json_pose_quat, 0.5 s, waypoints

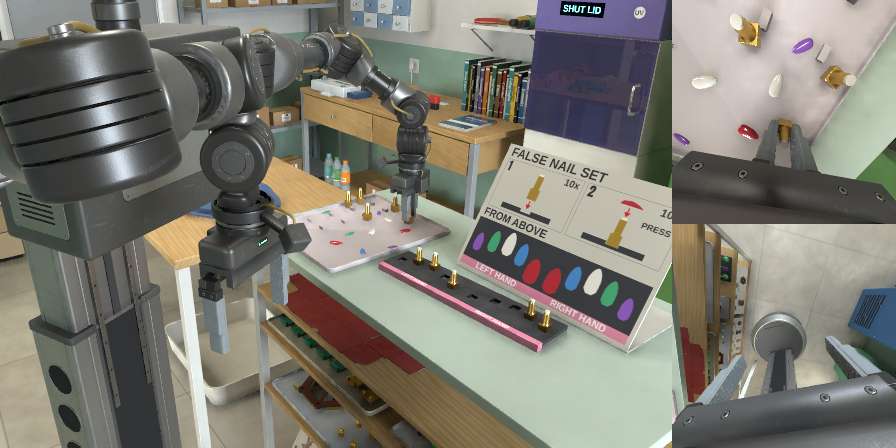R 362 -135 1097, 0 0 -100, 0 -100 0, 110. L 210 738 878, 0 0 -100, 24 97 0, 18. Base. Camera 754 -617 1489, -45 80 -40, 87 49 -1
{"right": {"position": [0.362, -0.135, 1.097], "rotation": [0.000, -1.000, 0.000, 0.000], "gripper": 0.110}, "left": {"position": [0.210, 0.738, 0.878], "rotation": [0.001, -0.119, -0.993, 0.001], "gripper": 0.018}, "base": [0.000, 0.000, 0.000]}

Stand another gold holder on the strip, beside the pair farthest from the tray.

{"right": {"position": [0.362, -0.136, 1.097]}, "left": {"position": [0.213, 0.735, 0.895], "rotation": [0.001, -0.120, -0.993, 0.001], "gripper": 0.009}}
